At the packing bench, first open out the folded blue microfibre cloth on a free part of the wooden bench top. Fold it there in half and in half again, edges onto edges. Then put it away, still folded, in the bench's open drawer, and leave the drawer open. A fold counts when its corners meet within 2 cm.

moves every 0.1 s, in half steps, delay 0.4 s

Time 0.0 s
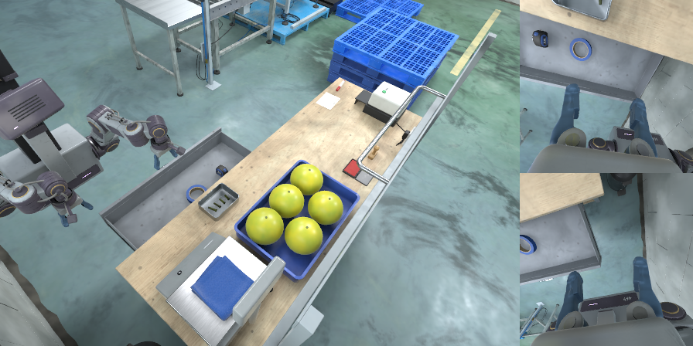C551 R362733380500600500437500422072e304692387 L425727441500600500438500422072e368694462

hold
R500496500 L500496500
R500486500e500486500 L500486500e500486500
R500474500e501472502 L500474500e500472500
R500458500e501458502 L500458500e500458500
R500446500e497452495 L500446500e499454498
R500438500e496452488 L500438500e498452496
R500442500e498452492 L500444500e499452498
R502448499e499452498 L500450500e500452500
R500456500e502452504 L500456500e501452502
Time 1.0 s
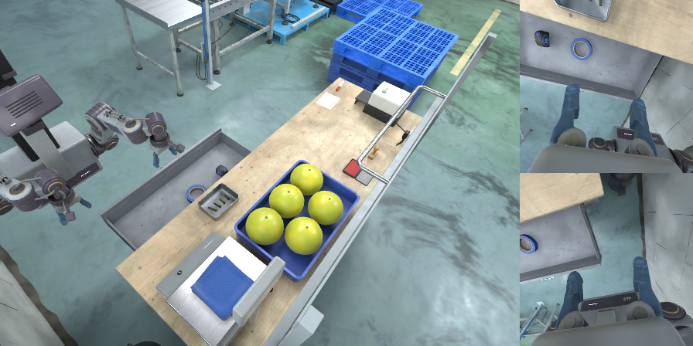C551 R361728380500600500437500422072e304688387 L425722441500600500438500422072e368690462

R500456500e501452502 L500454500e500452500
R500454500e501452502 L500452500e500452500
R500452500e500452500 L500452500e500452500
R500452500e500452500 L502452499e500452500
R500450500e500452500 L500452500e500452500
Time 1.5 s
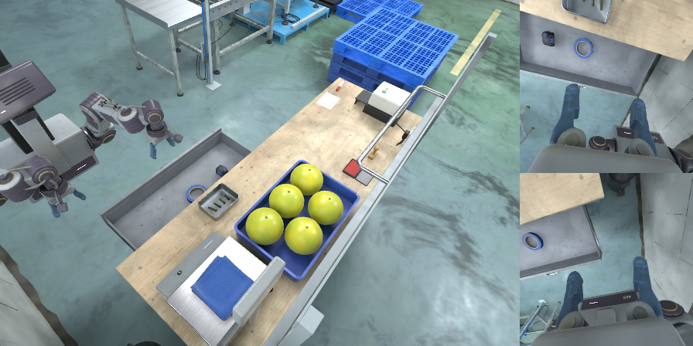C551 R362716380500600500437500422072e303677386 L425710441500600500438500422072e368679461

R500452500e500452500 L500452500e500452500
R500452500e500452500 L500452500e500452500
R500454500e500452500 L500452500e500452500
R500458500e502452504 L500458500e501452502
R500468500e506454511 L500470500e502454504
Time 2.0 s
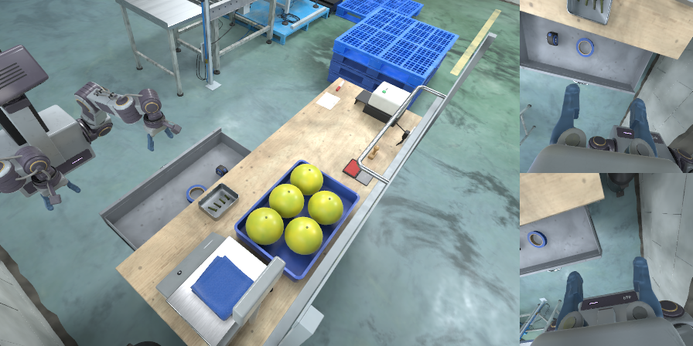C551 R361705380500600500437500422072e303666386 L425699441500600500438500422072e368668461

L500484500e502470504
hold
hold
hold
hold
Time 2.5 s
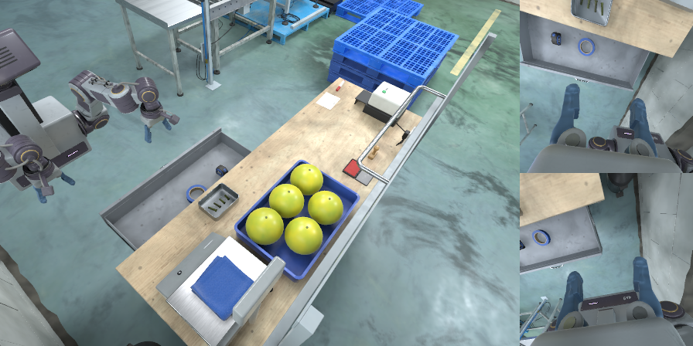C551 R361695380500600500437500422072e304655387 L425689441500600500438500422072e368657462

hold
B506502500
B519505500
B533508500
B544511500
B552513500
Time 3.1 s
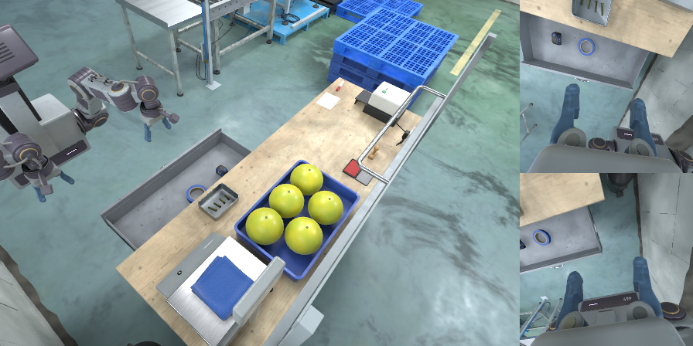C551 R361694380500600500437500422072e304654387 L425688441500600500438500422072e368655462

B556515500
B557515500
B553514500
B546512500
B529509500
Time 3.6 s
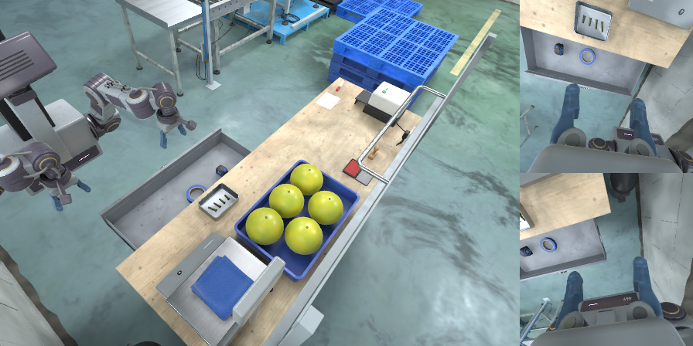C551 R379694372500600500437500422072e321654379 L443688433500600500438500422072e386655454

B509506500
hold
hold
hold
hold
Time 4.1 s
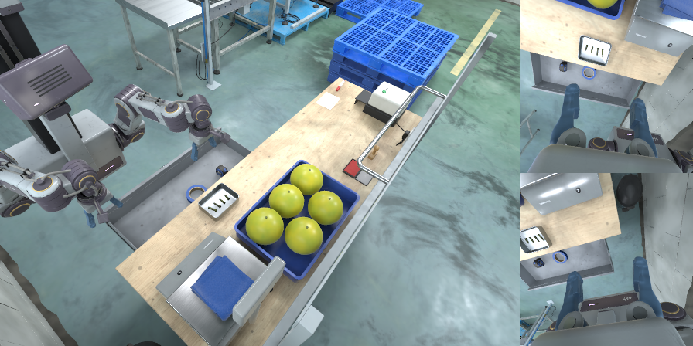C551 R405694361500600500437500422072e346654368 L469688421501600500438500422072e411655443

hold
R493522481498494496495e504496538 L504528469499518494500
R485538467496488493500e508494572 L507550440496534488500
R484530470e498490569 L504544446496530488500
R492512484e485488540 L501520472
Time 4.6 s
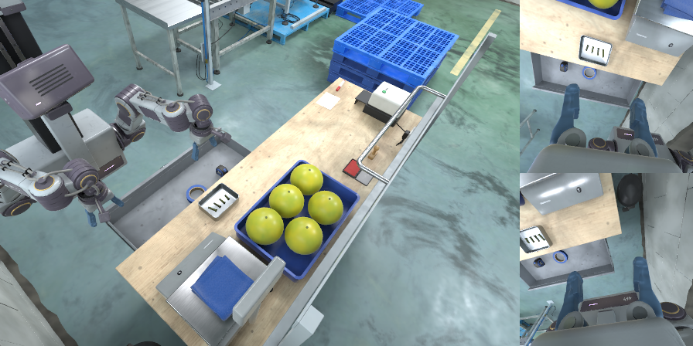C551 R404694362500600500437500422072e346654369 L468688422500600500438500422072e411655444

R497502495499498498500e476486515
Re472488508
R495510491499496498495 L502514483498510496497
R487526475497492495500e491496534 L505540453497528490500
R485530472496490493500 L505548441497534486500
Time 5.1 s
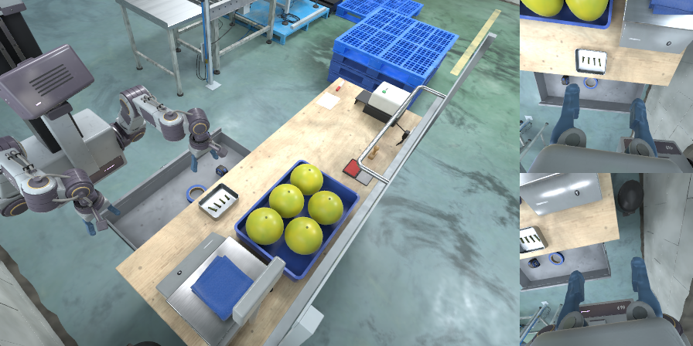C551 R402699357503600499441501419067e346652379 L469695414506600498426503433072e413656444

L503532458497524490500
hold
hold
hold
hold
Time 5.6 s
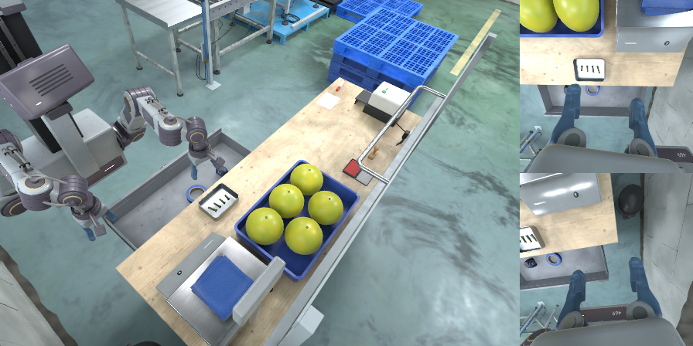C551 R400703354506600498445502416062e343651384 L469701408510599496418506443069e417657446

hold
hold
R493520483513498486466 L504526469498520492491
R488538468526496473500 L507552435497538486500
R481550456530496466500 L506570411494552480500
R479550452521494471500 L507572406493556479500
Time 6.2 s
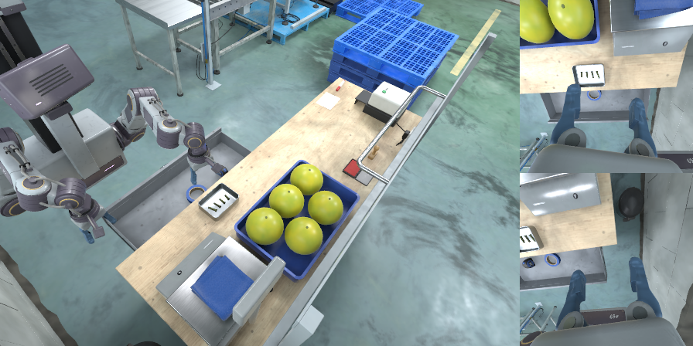C551 R400704353507600497446502416062e343651385 L470702406512599494416507446069e418657446

R479552450509492479500 L507572406491558478500
R478556449499492485500 L507572406491558478500
R477556447492490489500 L506572404491558478500
R475558448488486490500 L506572404491558478500
R474558446485484492500 L507574406491558478500
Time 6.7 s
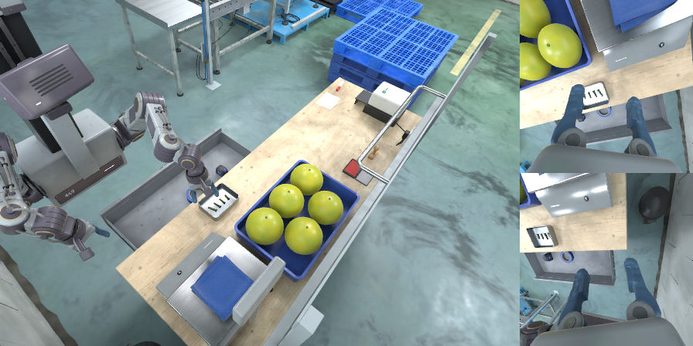C551 R397713345525596515452525416046e342650380 L471715390521597487405517475060e422661445

R474558446481480494500 L507574406491560478500
R474558446477478494500 L506574407492558477500
R472560447473476496500 L505572405492558477500
R471560445467474497500e525518487 L505574405491556478500
R473558449466474500500e513512486 L506570411491552478500
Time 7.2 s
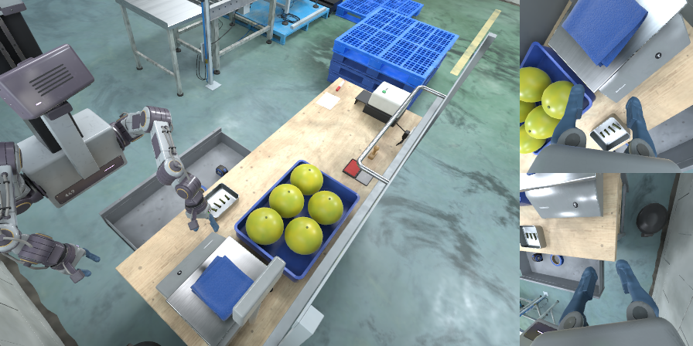C551 R391726333532594511463524410028e346652376 L473731369527592471407533518060e427669438

R481538465473482500500e503506489 L503548440494536485500
R491518482 L500522470495518491500
hold
hold
hold
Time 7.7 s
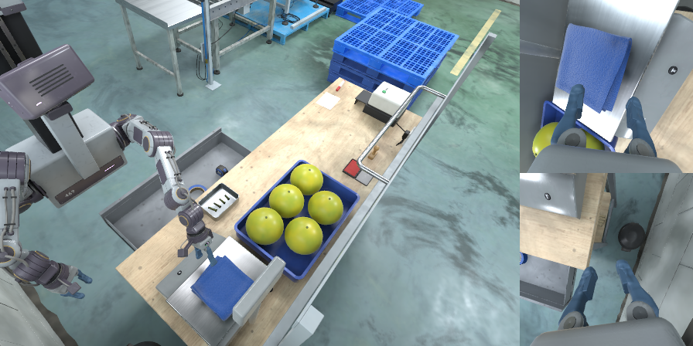C551 R385740321534594497483503402028e352656371 L474748348525586456429548552060e429685426

L504514495
L510530493
L511542490
L510542488
L511542490
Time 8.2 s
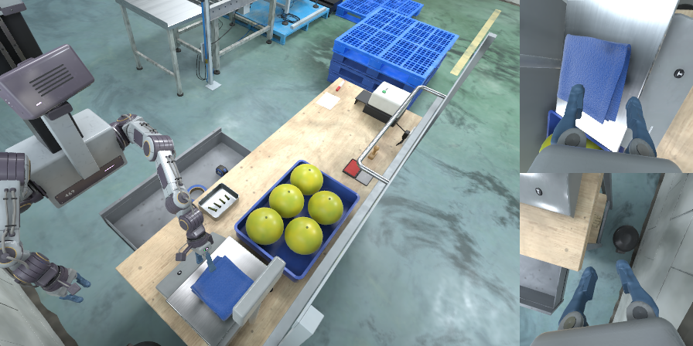C551 R384741320534594494485499401028e352657371 L474749346525585453433550554060e429688424

L511540490
L507528492
hold
hold
hold
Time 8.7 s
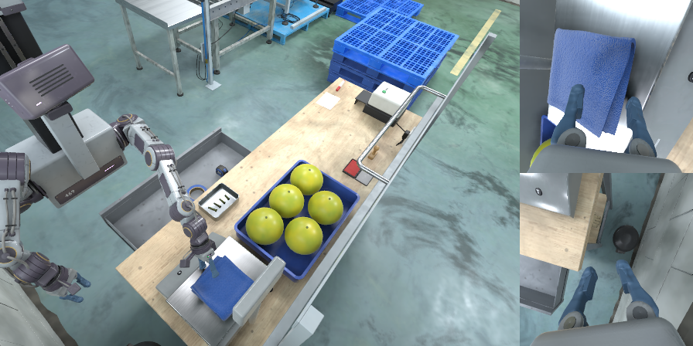C551 R384741320534594494485499401028e352657371 L477758344525585453432550554060e429697421

L502502499499500498494
L502498499499500498483
L504496498
hold
hold
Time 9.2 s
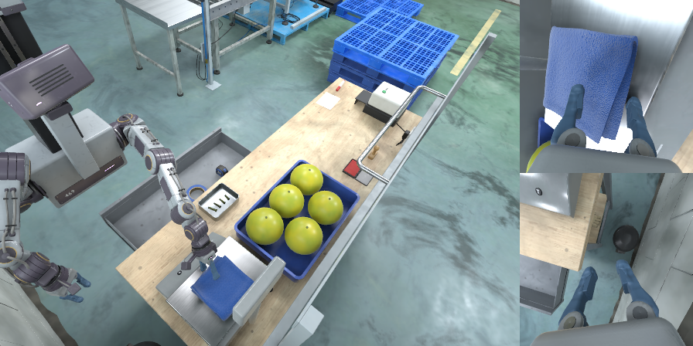C551 R384741320534594494485499401028e352657371 L477760343525585453432550554060e429700420

L500500500500500500489
L502500499
L504500498500500500483
L504502495
L504504495500500500483
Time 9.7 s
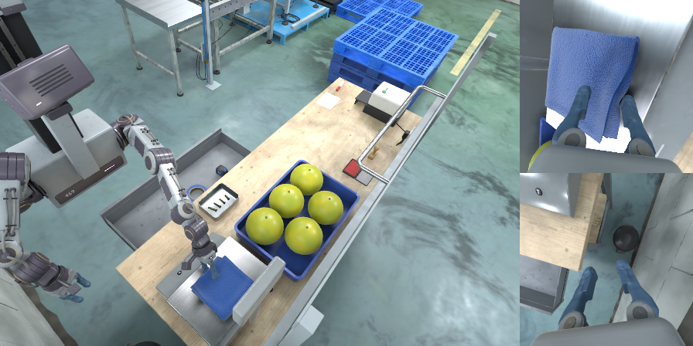C551 R384741320534594494485499401028e352657371 L477760343525585453433550554042e428700419

L506504495
L509504495500500500491
L511508494500500500494
L508508494500500500495
L503506494
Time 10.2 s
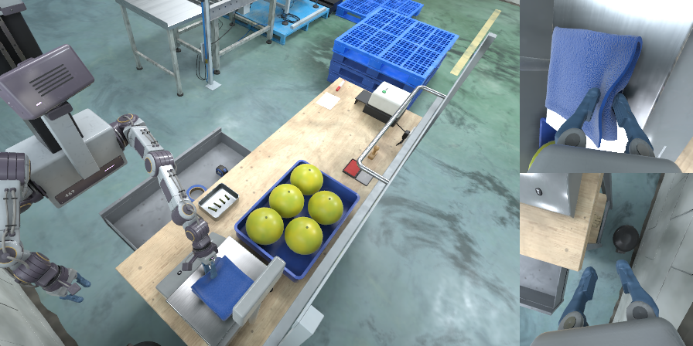C551 R384741320534594494485499401028e352657371 L478760343525585453433550554015e428702419

hold
hold
hold
hold
L498466501
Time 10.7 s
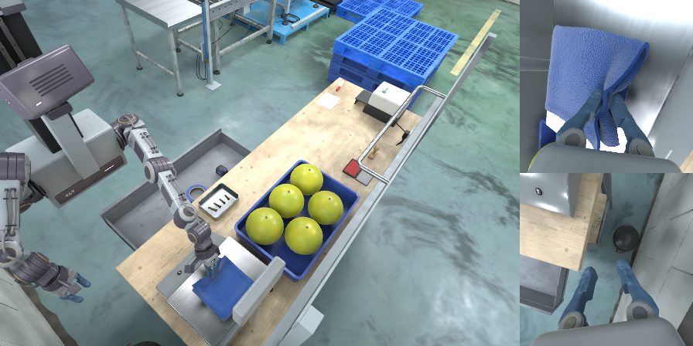C551 R384741320534594494485499401028e352657371 L480761341525585454432550554006e426710417

L498430501
L497406504
L495406507
L489410508499494503500e490442507
L486414507497484508500e487452505
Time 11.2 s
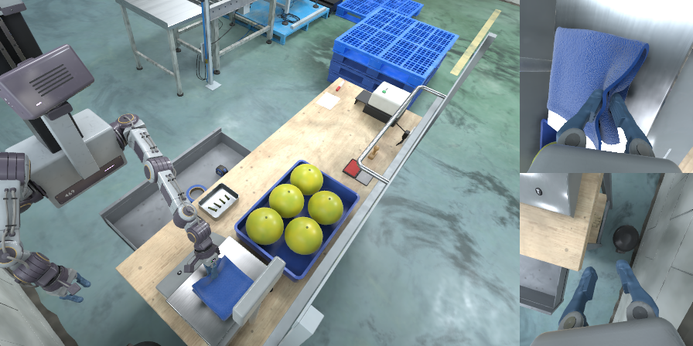C551 R384741320534594494485499401028e352657371 L479758341525585453433550554006e426709417

L479418507495470516500e482458500
L474420507493456522500e478462496
L468422508489446526500e473470492
L465424507487438532500e469478489
L461430507485436532500e470470495
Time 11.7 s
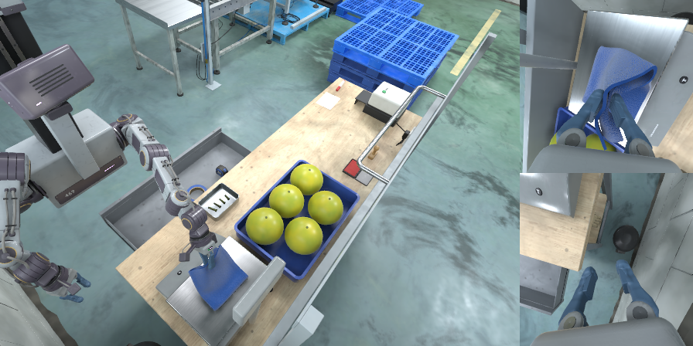C551 R384741320534594494485499401028e352657371 L478737343526585454428549549006e426694419

L456436507485434532500e473462500
L456446507485438532500e477458508
L455454508484444531500e480462508
L456460507483450527500
L454466506482454525500
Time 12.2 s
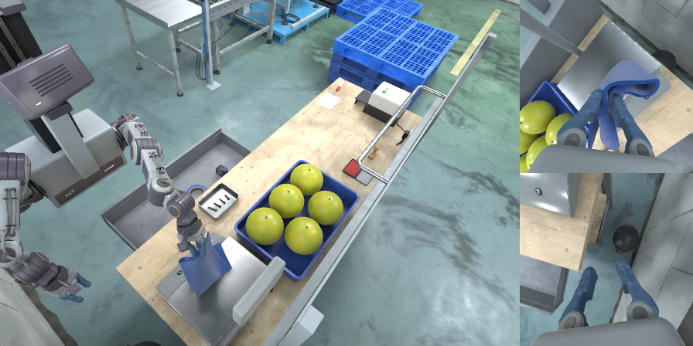C551 R384741320534594494485499401028e352656371 L470720344527586457406533508006e420687418

L452470507484454526500
L449472506485454528500
L446474505484454531500e490474514
L445474506485454532500e492476515
L443476507486452534500e492476515
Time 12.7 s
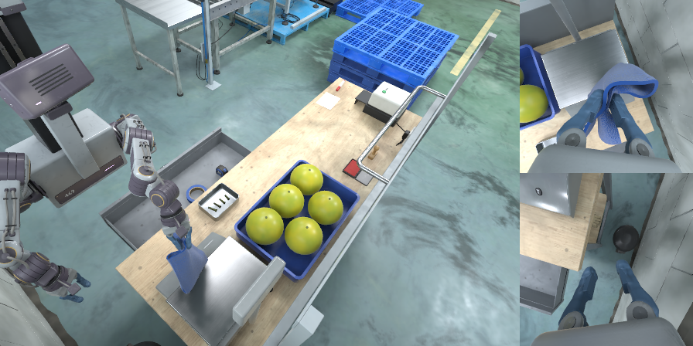C551 R384741320534594494485499401028e352656371 L460710345526586456407510465006e415678420

L440478506487452536500e492478515
L437480506486450539500e496478518
L435482505486450539500e498478522
L433484506487450540500e501478524
L430486505486450541500e506480524
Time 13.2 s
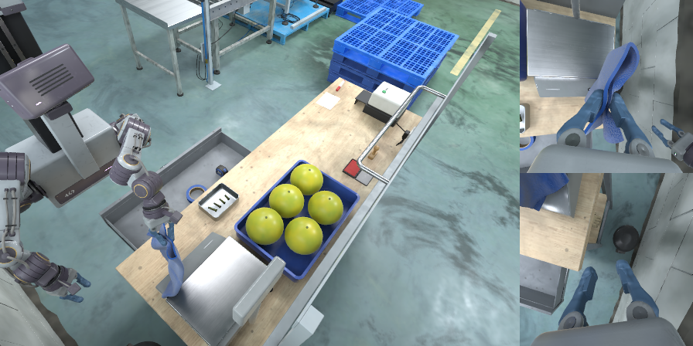C551 R384741320534594494485499401028e352656371 L447704347522586454427484434005e413672423

L428488504486450543500e510482524
L426490505486450543500e514488522
L423492504486450543500e515488524
L428494504487454540500
L450496504492468529500
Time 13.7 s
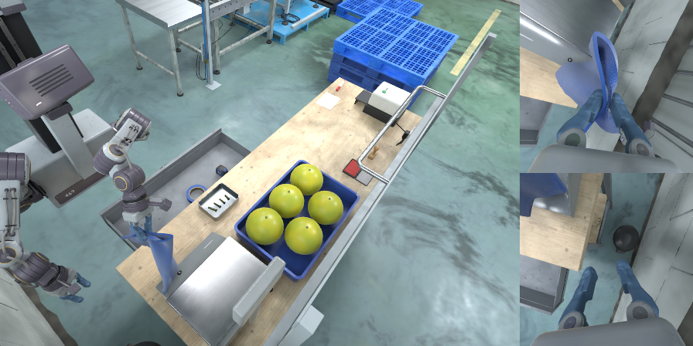C551 R384741320534594494485499401028e352657371 L432700348514587452466458416005e413667428

L476498501
L493500499498496505500
hold
L500500500
hold
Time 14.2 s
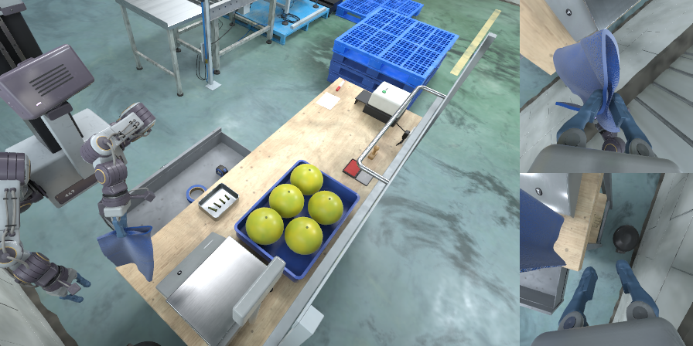C551 R384741320534594494485499401028e352657371 L418698349506585448508447415005e415664433

hold
hold
hold
hold
hold
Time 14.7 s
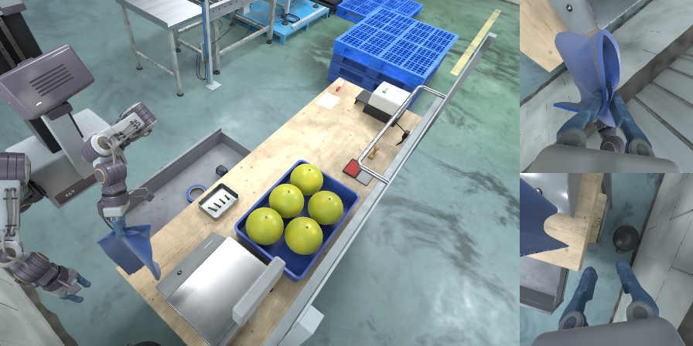C551 R384741320534594494485499401028e352657371 L417698349506585447509447416005e416665433

hold
hold
hold
hold
hold
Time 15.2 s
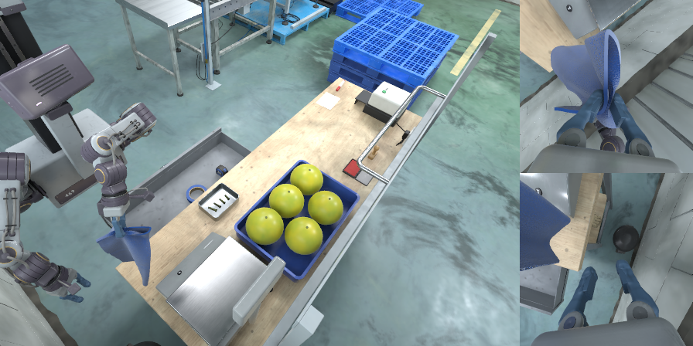C551 R384741320534594494485499401028e352657371 L417698349506585447509447416005e416665433

hold
hold
hold
hold
hold
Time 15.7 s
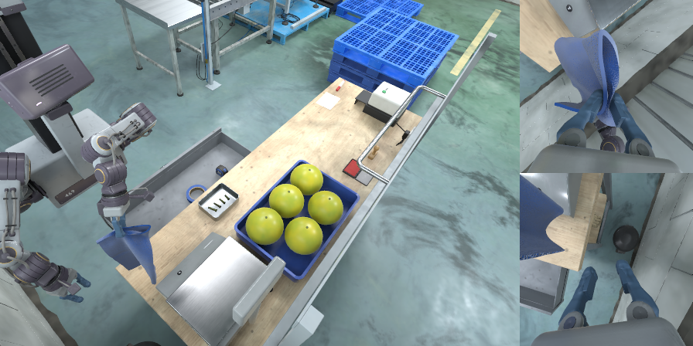C551 R384741320534594494485499401028e352657371 L417698349506585447509447416005e416665433

hold
hold
hold
hold
hold
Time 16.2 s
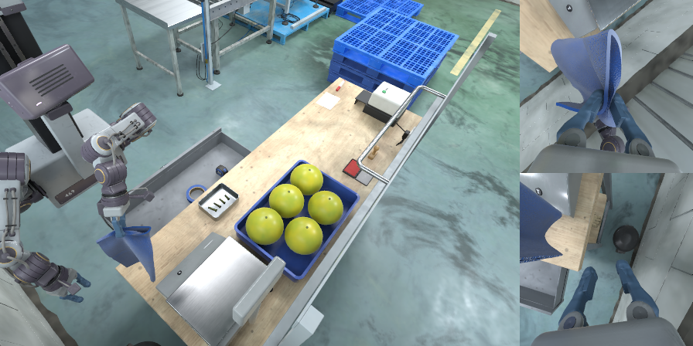C551 R384741320534594494485499401028e352657371 L417698349506585447509447416005e416665433

hold
hold
hold
hold
hold
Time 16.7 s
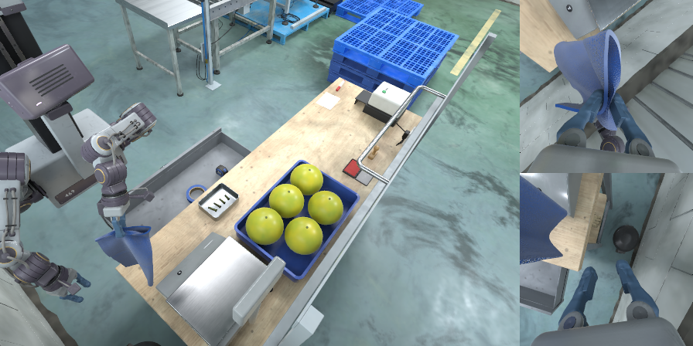C551 R384741320534594494485499401028e352657371 L417698349506585447509447416005e416665433

hold
hold
hold
hold
hold
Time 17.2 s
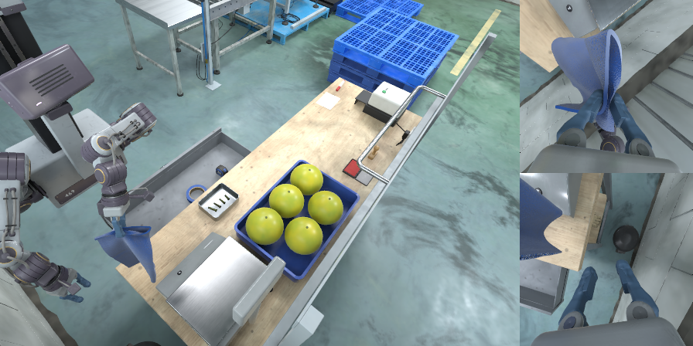C551 R384741320534594494485499401028e352657371 L417698349506585447509447416005e416665433

hold
hold
hold
hold
hold
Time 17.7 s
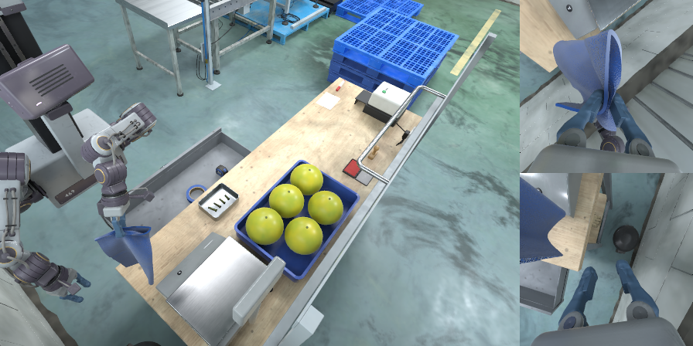C551 R384741320534594494485499401028e352657371 L417698349506585447509447416005e416665433

hold
hold
hold
hold
hold
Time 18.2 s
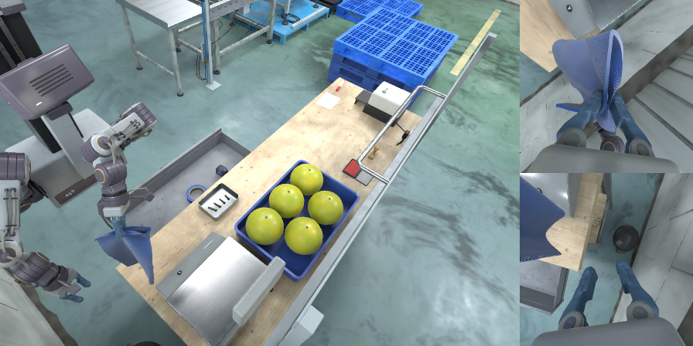C551 R384741320534594494485499401028e352657371 L417698349506585447509447416005e416665433

hold
hold
hold
hold
hold
